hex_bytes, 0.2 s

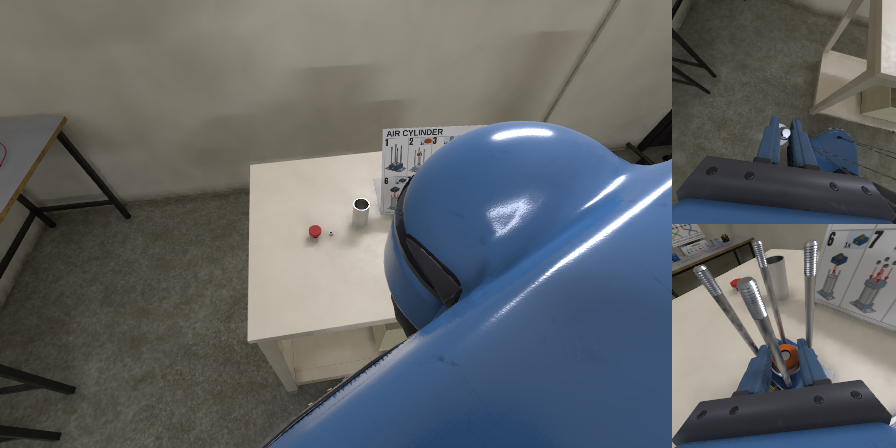R 280 818 555, -72 46 52, 59 0 81, 38. L -502 703 -49, -13 82 56, 98 0 21, 15. Base. Head -48 52. Camera 877, 0 79 62, 100 0 0

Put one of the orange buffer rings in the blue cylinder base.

8008007E68008008007C5800800800800800800FFF800800800800800
